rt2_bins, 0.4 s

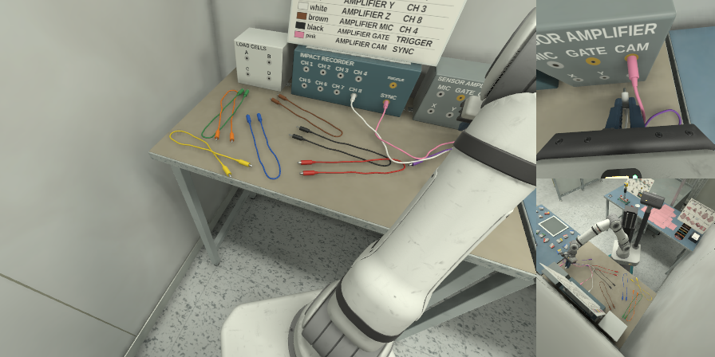R 447 -485 51, 48 -31 -82, -53 -85 0, 11. Base. Head -10 49. Camera 1 136 475, 64 -11 -76, -17 -98 0

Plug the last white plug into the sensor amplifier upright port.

0 125 123 128 128 128 128 255 128 128 128 128 128
